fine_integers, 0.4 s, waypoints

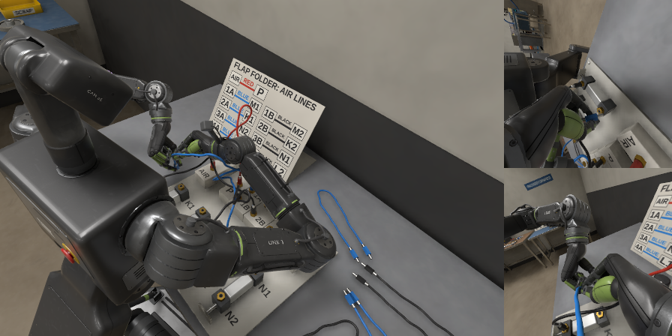R 308 101 177, -60 56 -57, 69 73 0, 0, tips 14 40 125, 17 50 125, 6 45 63, -10 43 56, -22 42 51. L 315 124 110, 18 -65 -74, 95 -9 30, 1, tips 15 -35 124, 16 -57 125, 7 -45 63, -10 -43 56, -22 -42 51. Base. Camera -120 -462 826, 58 40 -71, 61 -79 6
30768,10099,17718,-8158,-20533,-4267,0,1423,4035,12468,1684,4982,12516,606,4479,6253,-1050,4254,5587,-2181,4164,5081,31542,12411,11036,18933,15445,-3783,62,1520,-3541,12361,1590,-5725,12519,659,-4481,6285,-1019,-4301,5582,-2202,-4187,5105,0,0,0

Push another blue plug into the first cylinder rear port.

30578,9894,17400,-8164,-20535,-4266,0,1884,7367,10681,2336,1763,10591,606,4482,6245,-1073,4280,5553,-2103,4082,5151,30876,11409,10838,18750,15440,-5832,35,1903,-6510,10935,2242,-2775,10953,655,-4478,6268,-1024,-4360,5545,-2168,-4204,5119,-1,4,2
